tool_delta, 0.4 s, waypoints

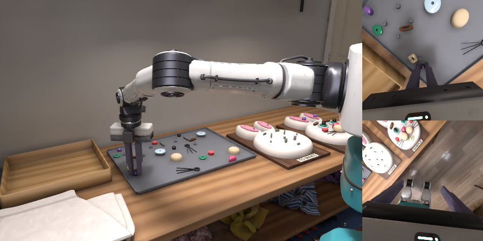R 672 147 792, 0 100 0, 90 0 -45, 128. L -166 459 819, 0 100 1, 99 0 -13, 17. Base. Camera 1238, -1 33 95, 100 3 0

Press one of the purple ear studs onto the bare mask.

R500501500 L524532455500500501492 B500500500
